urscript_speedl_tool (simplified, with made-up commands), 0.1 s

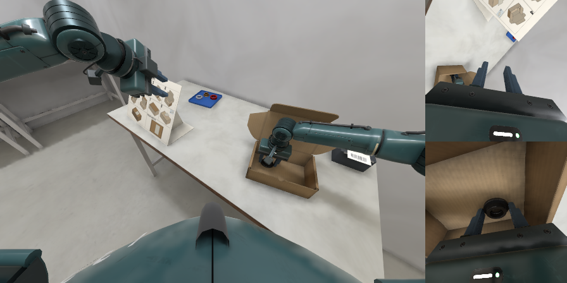R 243 503 379, 5 99 13, -93 0 38, 53. L -147 180 411, 30 69 66, -4 -68 73, 35. Base. Head 0 45. Camera 530, 0 71 71, 100 0 0

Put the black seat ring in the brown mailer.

right: speedl(in_tool([0.006, 0.004, 0.008, 0.02, 0.02, -0.01]), a=5)
right: rq_move(104)
left: speedl(in_tool([0.000, 0.000, 0.000, 0.00, 0.00, 0.00]), a=5)
left: rq_move(173)
set_base([0.000, 0.000, 0.00])
set_head([0.00, 0.00])
